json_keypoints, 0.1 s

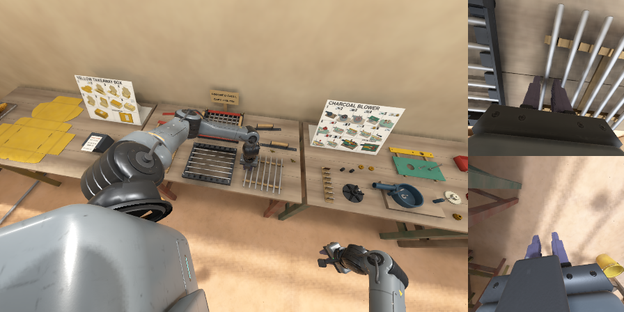R 554 -129 875, 0 -1 -100, 0 -100 1, 24. L 416 413 850, 0 0 -100, 82 -57 0, 24. Base. Head 68 60. Camera 185 62 1709, 19 46 -87, 93 -37 0
{"right": {"points": [554.1, -128.6, 994.6, 554.4, -107.3, 874.5, 554.4, -151.2, 874.7]}, "left": {"points": [415.6, 412.7, 970.0, 434.2, 399.9, 850.1, 398.1, 425.1, 849.9]}, "base": [0.0, 0.0, 0.000], "head": [1.187, 1.048]}

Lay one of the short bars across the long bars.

{"left": {"points": [414.3, 412.5, 965.8, 433.0, 399.8, 845.9, 396.9, 425.0, 845.7]}}
